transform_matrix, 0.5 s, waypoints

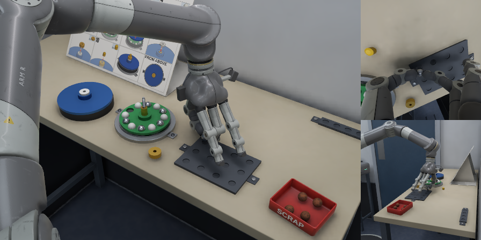R 649 107 28, -7 -16 -99, -41 -89 17, 12, tips 0 -20 158, 30 107 170, 0 15 160, -30 107 171. Camera -36 -309 701, 64 46 -61, 58 -81 0
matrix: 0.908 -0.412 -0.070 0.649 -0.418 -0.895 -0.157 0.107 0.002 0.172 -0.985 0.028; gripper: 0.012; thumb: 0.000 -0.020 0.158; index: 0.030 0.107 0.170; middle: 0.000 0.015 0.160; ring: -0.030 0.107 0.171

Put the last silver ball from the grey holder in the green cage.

matrix: 0.909 -0.412 -0.071 0.649 -0.418 -0.895 -0.158 0.106 0.001 0.173 -0.985 0.047; gripper: 0.000; thumb: 0.000 -0.014 0.155; index: 0.030 0.099 0.175; middle: 0.000 0.006 0.156; ring: -0.030 0.099 0.175
